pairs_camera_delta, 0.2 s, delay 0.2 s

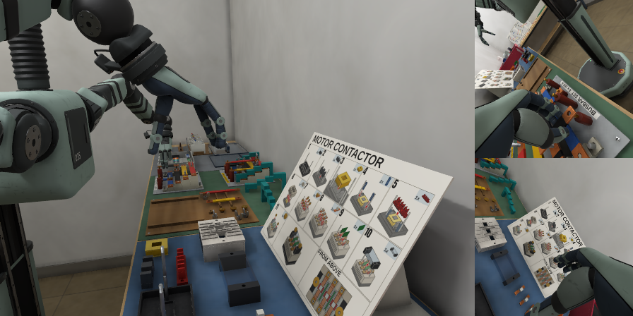R -78 -21 489, 3 97 23, 89 -13 44, 81, tips 13 -10 103, 18 89 104, 3 90 105, -11 90 102. L -307 31 1361, 7 97 22, -18 -20 96, 11, tips 12 -27 105, 19 -51 105, 5 -51 105, -9 -36 47. Base. Camera 394, -4 -97 -23

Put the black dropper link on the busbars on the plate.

R: position x=+0 y=+0 z=+0 rotation rx=+0.1 ry=+0.0 rz=+0.0 | L: position x=+0 y=+6 z=+1 rotation rx=+0.2 ry=+0.1 rz=-0.3 grip=-11 thumb thumb_x=+2 thumb_y=-15 thumb_z=-5 index index_x=-1 index_y=+7 index_z=-2 middle middle_x=+0 middle_y=+8 middle_z=-4 ring ring_x=+0 ring_y=+0 ring_z=+0 | base forward=+0 left=+0 turn_left=+0.0
